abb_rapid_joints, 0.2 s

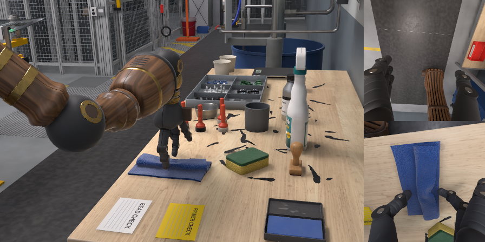R joints 19 37 78 36 -99 -6, 529 -513 935, 0 1 -100, 100 -3 0, 54, tips 0 -36 145, 23 102 129, 0 35 146, -23 102 129. L joints 53 0 62 0 -114 90, 700 237 1089, 0 0 -100, 0 -100 0, 126, tips 0 76 145, 23 -74 147, 0 -74 147, -23 -74 147. Torso joints 885. Camera -416 -804 1378, 91 25 -33, 25 -97 -4
T_ROB_R: MoveAbsJ [18.7,37.1,78.0,35.7,-99.0,-5.5], vmax, fine, tool0;
T_ROB_R: g_MoveTo 54.0;
T_ROB_R: Set_thumb [0.0,-36.4,144.9];
T_ROB_R: Set_index [23.0,102.3,129.5];
T_ROB_R: Set_middle [0.0,35.3,146.4];
T_ROB_R: Set_ring [-23.0,102.3,129.5];
T_ROB_L: MoveAbsJ [52.8,0.0,61.5,0.0,-114.4,90.0], vmax, fine, tool0;
T_ROB_L: g_MoveTo 126.1;
T_ROB_L: Set_thumb [0.0,75.8,144.9];
T_ROB_L: Set_index [23.0,-74.1,146.5];
T_ROB_L: Set_middle [0.0,-74.1,146.5];
T_ROB_L: Set_ring [-23.0,-74.1,146.5];
Set_torso [885.0];

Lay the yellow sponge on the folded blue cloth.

T_ROB_R: MoveAbsJ [18.7,37.2,78.1,35.8,-99.0,-5.5], vmax, fine, tool0;
T_ROB_R: g_MoveTo 55.3;
T_ROB_R: Set_thumb [0.0,-37.2,145.1];
T_ROB_R: Set_index [23.0,102.5,129.5];
T_ROB_R: Set_middle [0.0,36.0,146.3];
T_ROB_R: Set_ring [-23.0,102.5,129.5];
T_ROB_L: MoveAbsJ [52.8,0.0,61.7,0.0,-114.5,90.0], vmax, fine, tool0;
